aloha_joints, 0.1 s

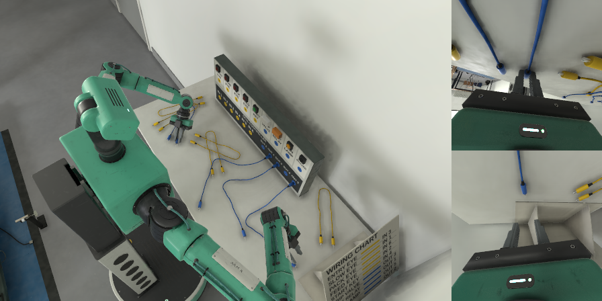R joints 78 83 -108 125 40 -94 133, 405 -542 917, 10 -64 -77, 99 16 -1, 33. L joints 62 56 -94 97 108 -81 -118, 411 279 816, -57 -30 -77, 46 -89 0, 13. Torso joints 690. Base. Camera -26 -627 2127, 37 43 -82, 77 -64 0
[1.079, 0.974, -1.635, 1.694, 1.888, -1.419, -2.056, 0.12, 1.360, 1.441, -1.887, 2.187, 0.692, -1.636, 2.320, 0.30, 0.690, 0.000, 0.000, 0.000]

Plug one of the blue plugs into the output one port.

[1.085, 0.977, -1.631, 1.702, 1.891, -1.426, -2.047, 0.00, 1.360, 1.441, -1.887, 2.187, 0.692, -1.635, 2.320, 0.30, 0.690, 0.000, 0.000, 0.000]
